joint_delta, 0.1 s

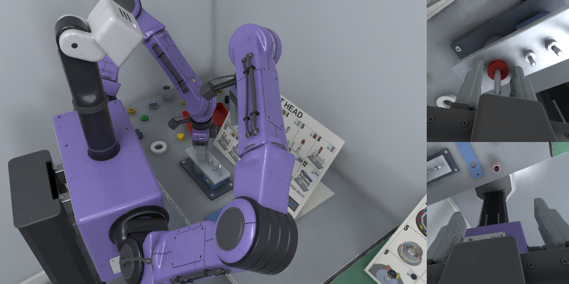R joints 152 37 75 103 9 -129 112, 342 -110 443, 0 0 -100, 0 -100 0, 94. L joints 147 39 24 136 -55 -56 51, 358 199 96, 0 0 -100, -47 -88 0, 39. Torso joints 824. Base. Camera 24 -636 1014, 29 65 -70, 91 -41 0

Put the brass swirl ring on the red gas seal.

R501500500500500500500500 L588534511502614410472500 B500500500
